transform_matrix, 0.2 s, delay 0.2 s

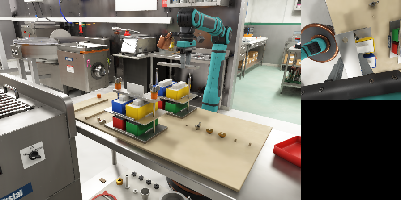R 483 -105 254, 0 1 -100, 96 -29 0, 40. Base. Camera 1561 106 465, -88 -32 -34, -35 94 1
matrix: 0.291 0.957 0.004 0.483 0.957 -0.291 0.008 -0.105 0.009 0.002 -1.000 0.254; gripper: 0.040
base: 0.000 0.000 0.000

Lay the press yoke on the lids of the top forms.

matrix: 0.295 0.956 0.000 0.476 0.956 -0.295 0.000 -0.105 0.000 0.000 -1.000 0.250; gripper: 0.030
